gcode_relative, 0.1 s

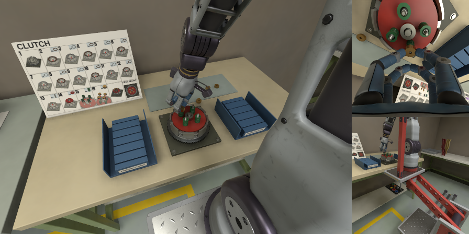R 668 27 980, 18 14 -97, -61 79 0, 18, tips 19 -16 146, 18 17 146, -18 5 142, -18 -6 142. Base. Head -19 49. Camera 287 165 1374, 62 -21 -76, -32 -95 0

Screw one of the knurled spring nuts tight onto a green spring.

G91 G1 X0.8 Y-2.2 Z-0.5 A0.0 B0.0 C-8.4 S2.3
M100 (index) 0.0 1.1 0.6
M100 (middle) 0.0 1.3 0.9
